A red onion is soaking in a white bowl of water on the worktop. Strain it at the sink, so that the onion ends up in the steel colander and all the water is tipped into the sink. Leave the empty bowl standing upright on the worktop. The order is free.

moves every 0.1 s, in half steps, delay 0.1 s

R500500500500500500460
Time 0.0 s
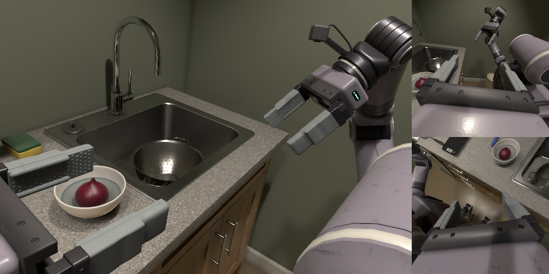C529 R539556361434573482483509598094e606569409 L488545306563507577577502437094e452609241

R497502500500500500460
R492504500501500499460
R474514501506500500460
R454528503510498499485
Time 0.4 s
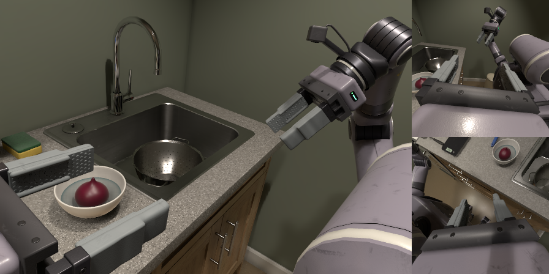C529 R536557361434573484483507598054e604569409 L488545306563507577577502437094e452609241

R432540505514498498500
R413548502517498498500
R405552502520498498500
R404552503520498498500
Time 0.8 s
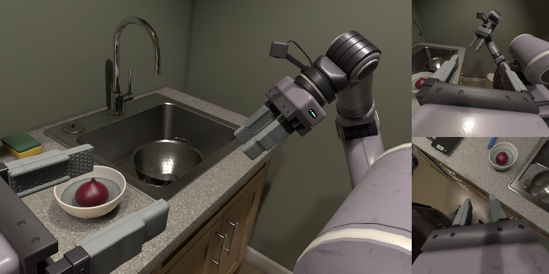C529 R520567362435576491482495598040e594568409 L488545306563507577577502437094e452609241

R404550503520498498500
R405550502520498498500e440492487
R406552500521498500500
R406554500520498501500
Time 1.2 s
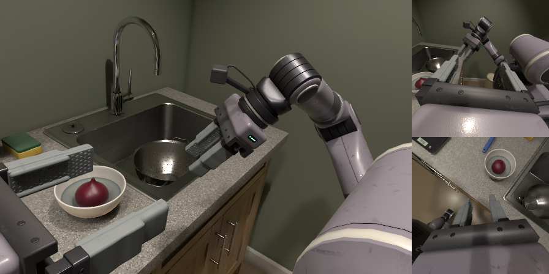C529 R500578362437577502480481596040e581567406 L488545306563507577577502437094e452609241

R405556502518500500500
R406560503520500498500
R410562505521498500500
R413566508521498500500
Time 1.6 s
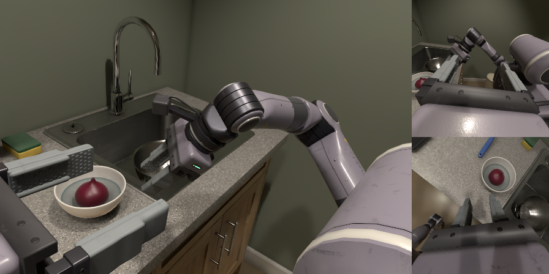C529 R480591362437577512479468592040e566568401 L488545306563507577577502437094e452609241

R422562508518498500500
R433554506516498499500
R453536504511500501500
R473520503506500500500
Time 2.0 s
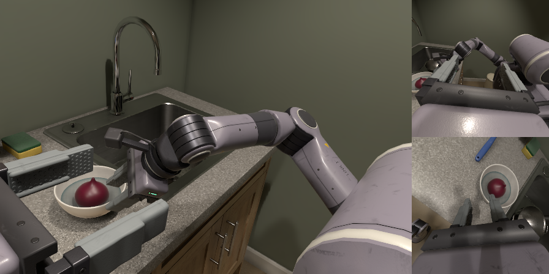C529 R467602364438576520477458588040e556572397 L488545306563507577577502437094e452609241

R489506502
hold
hold
R500502500
R496506501
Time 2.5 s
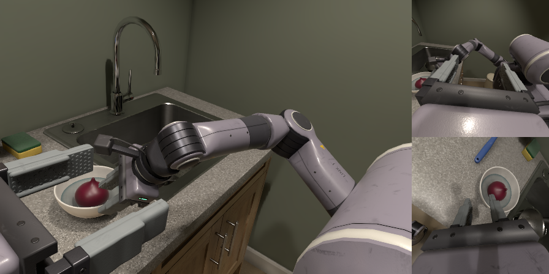C529 R465603364438576521477457587040e555572396 L488545306563507577577502437094e452609241

R489514502
R476530503
R466544507
R460552509
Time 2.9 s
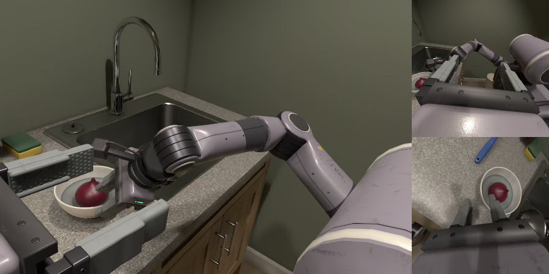C529 R461607364438576521477457587040e552575395 L488545306563507577577502437094e452609241

R460550509
R468544510e482516492
R474536507
R477530507
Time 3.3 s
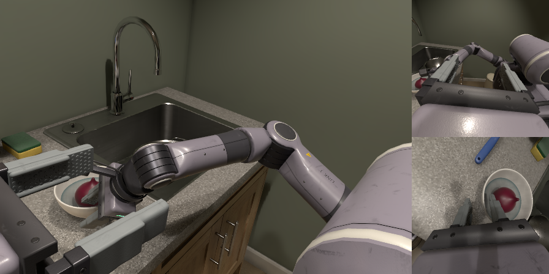C529 R454617366438576521477457587040e547580393 L488545306563507577577502437094e452609241

R480526507
R485520508
R491512505
R494506503
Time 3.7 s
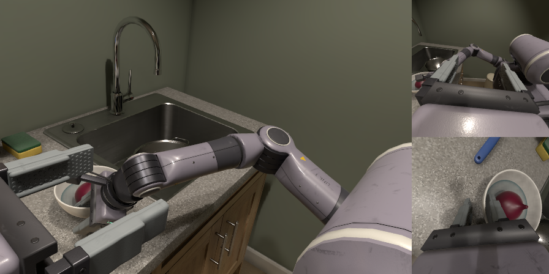C529 R450622368438576521477457587040e546582393 L488545306563507577577502437094e452609241

hold
R500500500
hold
R500500500500500500460
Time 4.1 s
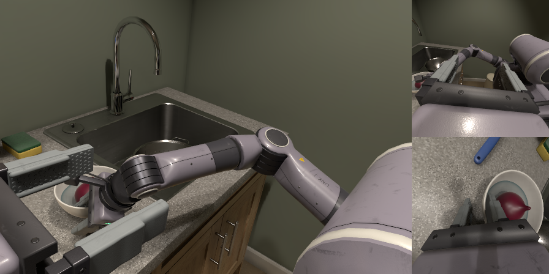C529 R450623368438576521477457587040e545582393 L488545306563507577577502437094e452609241

hold
hold
hold
hold
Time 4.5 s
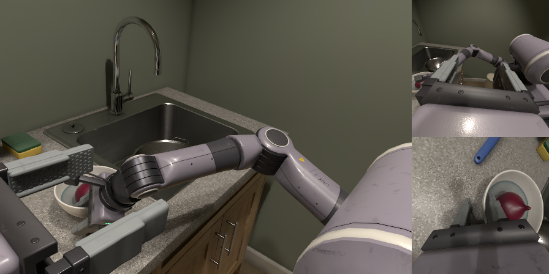C529 R450622368438575521477457587023e545582393 L488545306563507577577502437094e452609241

hold
R500500497
R500496497
R500490497
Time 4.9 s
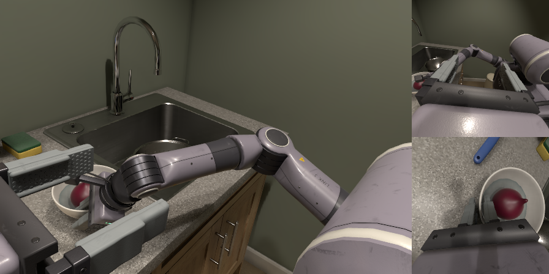C529 R450623368438576521477457588019e545582393 L488545306563507577577502437094e452609241

R500476500
R501462507
R505452512
R509448513505500503500
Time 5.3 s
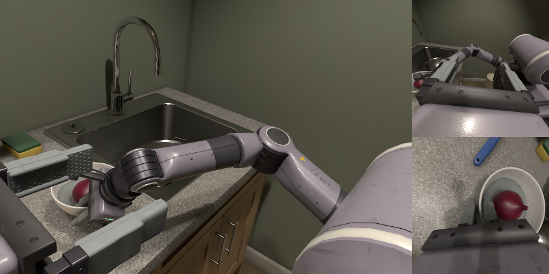C529 R450619368438576519477459588019e546580393 L488545306563507577577502437094e452609241

R508458512
R504474507
R500488503
hold
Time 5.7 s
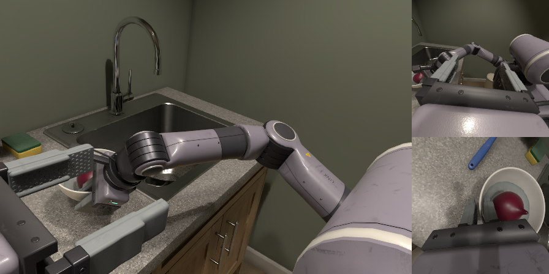C529 R451612370438576520477458588019e548578393 L488545306563507577577502437094e452609241

R501496499506500500500
hold
hold
hold
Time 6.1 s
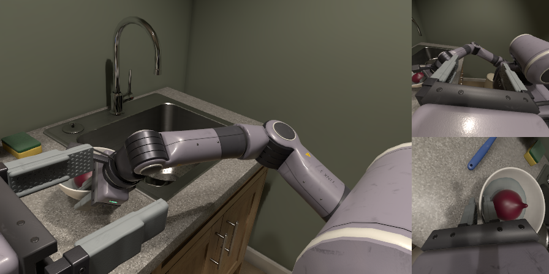C529 R451612370438575521477457587019e547578393 L488545306563507577577502437094e452609241

hold
R503496503
R504496510501504501500
R510498526501510501500
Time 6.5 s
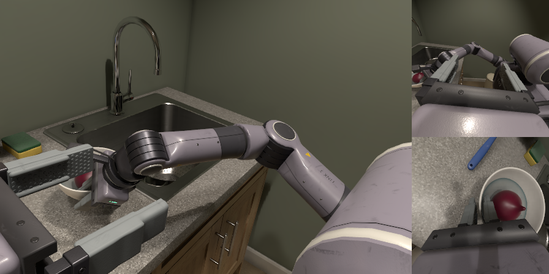C529 R451612371438575521477457587019e548578393 L488545306563507577577502437094e452609241

R516500545501514501500
R523500565499522501500
R529502581497528503500
R533502588496532501500
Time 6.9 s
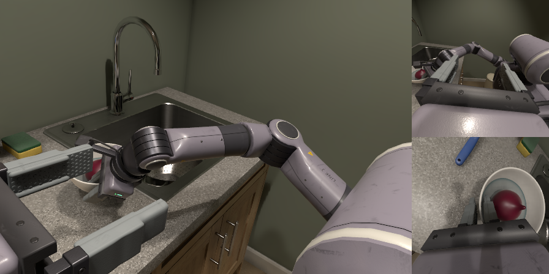C529 R454612381440576527489459591019e552579398 L488545306563507577577502437094e452609241

R535500590494532503500
R529496584490532504500
R523496571486528505500
R515492559481526506500
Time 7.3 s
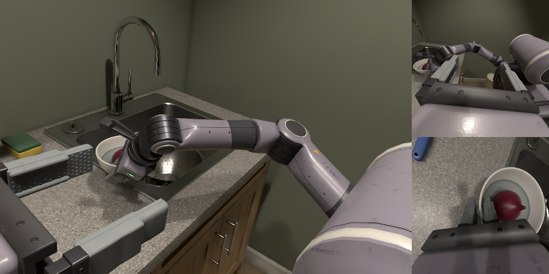C529 R461613399446577534511467594019e558581403 L488545306563507577577502437094e452609241

R510488553477524507500
R507486547475522509500
R505486541475520509500
R502484536474518510500
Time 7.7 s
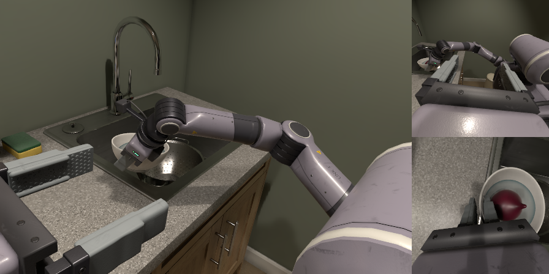C529 R462612410447580528529486595019e561583405 L488545306563507577577502437094e452609241

R498480528474516513500
R496476522472512514500
R492476518471510515500
R493476517471508515500
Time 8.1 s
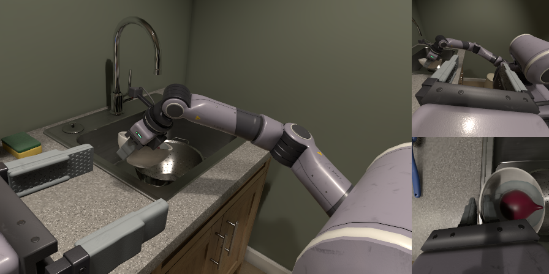C529 R461608416442580515539511591019e562585406 L488545306563507577577502437094e452609241

R495478518472508517500
R498480518472508517500
R499480520472510517500
R500484521472510517500
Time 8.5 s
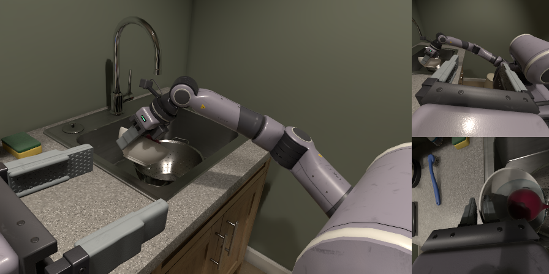C529 R460605420432574501541537583019e564589408 L488545306563507577577502437094e452609241

R503486524472508520500
R506490527472508520500
R505490530472508520500
R507496529473508518500
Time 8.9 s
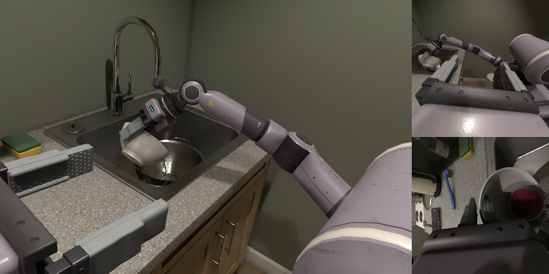C529 R460602425422562490539560570019e567594411 L488545306563507577577502437094e452609241

R508500527476508518500
R510502526476508518500
R511504525478506517500
R511504525479506516500
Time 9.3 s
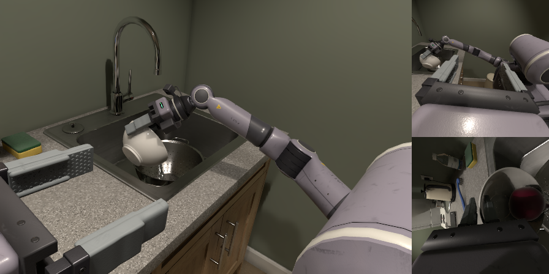C529 R462603431414548484533577555019e572600413 L488545306563507577577502437094e452609241

R511504528481506514500
R511504525481506514500
R511504525479506516500
R514500522481506517500
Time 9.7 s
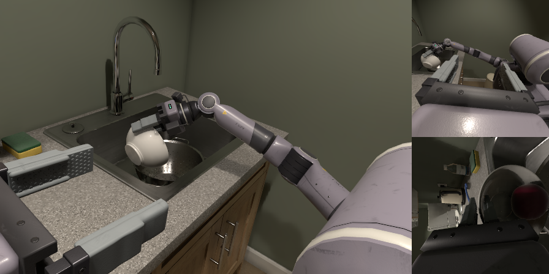C529 R464604437408536482526587541019e575606414 L488545306563507577577502437094e452609241

R516498524481506517500
R517496525482506516500
R514494525482506516500
R514494522482506516500
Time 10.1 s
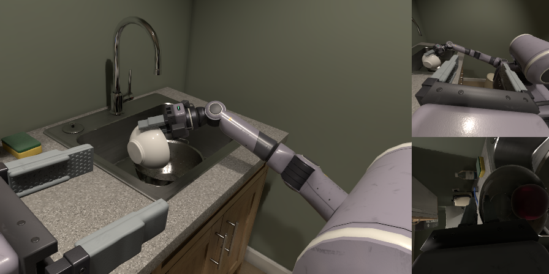C529 R467604442404522482517595527019e578611415 L488545306563507577577502437094e452609241

R516494518484504515500
R513494515488504513500
R511494512491504511500
R505496506494502505500
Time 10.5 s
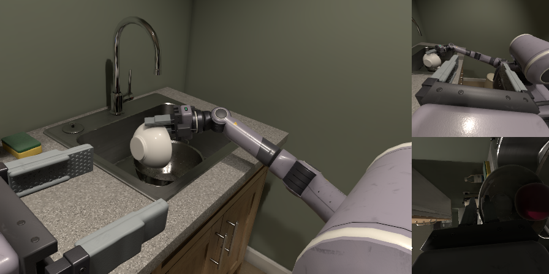C529 R470603446402510483507598517019e580615415 L488545306563507577577502437094e452609241

R503500503497500503500
hold
hold
hold
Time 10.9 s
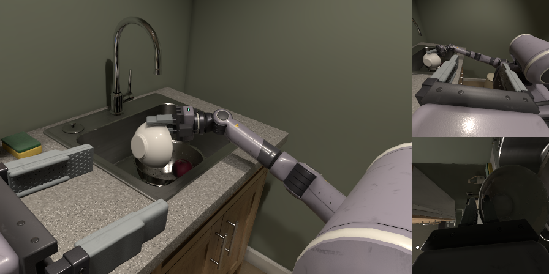C529 R470604447402508484506599515019e580616415 L488545306563507577577502437094e452609241

hold
hold
hold
hold
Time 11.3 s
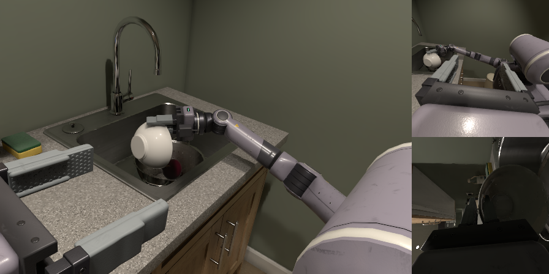C529 R470604447402508484506599515019e580616415 L488545306563507577577502437094e452609241

hold
hold
hold
hold
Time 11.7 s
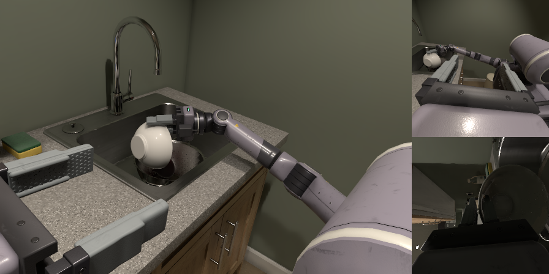C529 R470604447402508484506599515019e580616415 L488545306563507577577502437094e452609241

hold
hold
hold
hold
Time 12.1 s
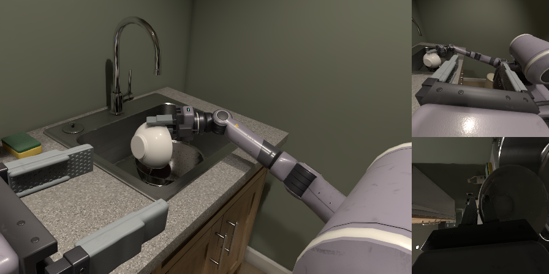C529 R470604447402508484506599515019e580616415 L488545306563507577577502437094e452609241

hold
hold
hold
hold
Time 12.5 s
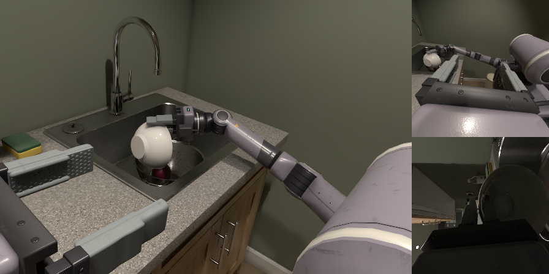C529 R470604447402508484506599515019e580616415 L488545306563507577577502437094e452609241

R500496497501498499500
R499494496506498497500
R499490490514494495500
R499486484520492493500
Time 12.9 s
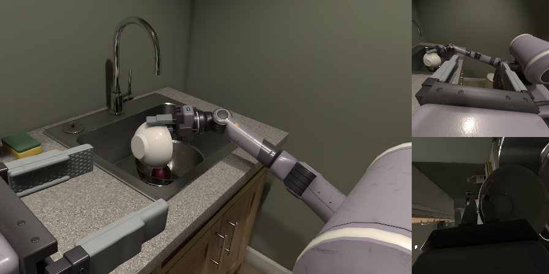C529 R470603446402510483507598518019e580614415 L488545306563507577577502437094e452609241

R496482477526490490500
R495482470530488489500
R490484458532488488500
R485486447532488488500e496470501
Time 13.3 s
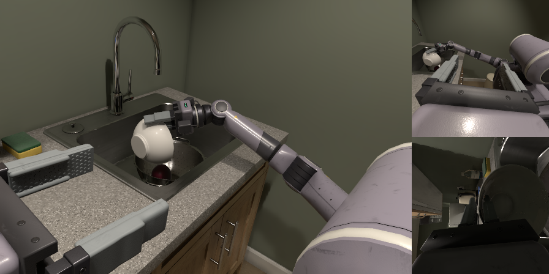C529 R469600441405522478512592538019e578609415 L488545306563507577577502437094e452609241

R480486435532488488500e493468501
R477486429532486488500e489470499
R480490429532486488500e486470496
R480492432532488488500
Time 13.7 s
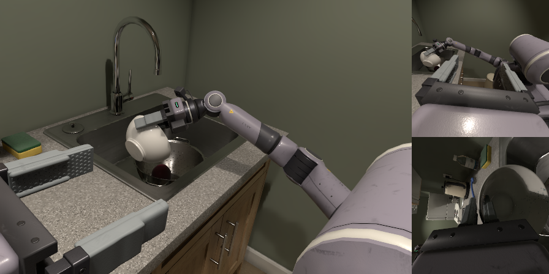C529 R465598427410536477516578560019e576602415 L488545306563507577577502437094e452609241

R481496434532488488500
R481498434532488488500
R481502434533486489500
R484508434533486489500
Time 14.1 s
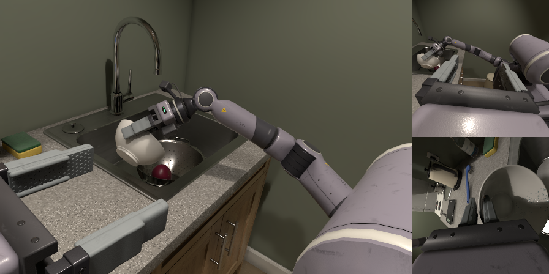C529 R461597413416550479516561578019e572596413 L488545306563507577577502437094e452609241

R485514435532488488500
R485516438532488488500
R485516438533488486500
R485518441533488486500
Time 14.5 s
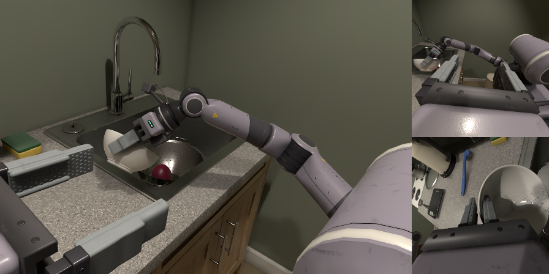C529 R458601400422561485513539591019e566592410 L488545306563507577577502437094e452609241

R485518441533488486500
R486518445532488488500
R486520445532488488500
R487520447535488488500
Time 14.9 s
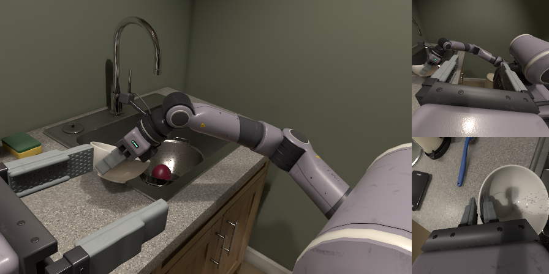C529 R455605388430571494507515599019e559587405 L488545306563507577577502437094e452609241

R487522447535488488500
R487522450533486486500
R489522451533486486500
R488522454533488489500
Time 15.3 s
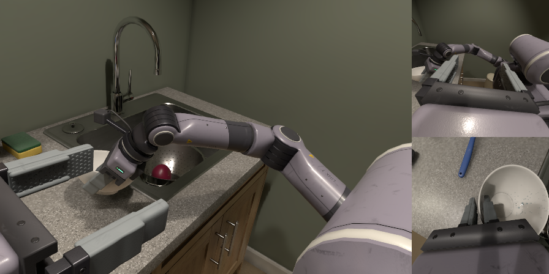C529 R452610377437577506498491600019e551583398 L488545306563507577577502437094e452609241

R491524457530490489500
R492528464528490489500
R494532476520492493500
R498534486513496496500
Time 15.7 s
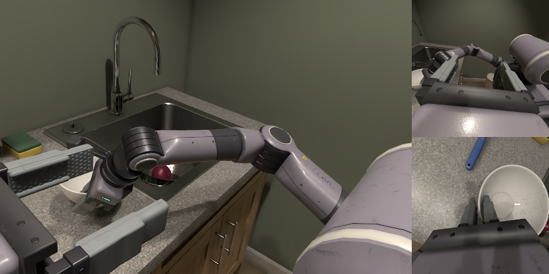C529 R450616369442580517489471595019e544582391 L488545306563507577577502437094e452609241

R500530494
R501520499
R500512500
hold
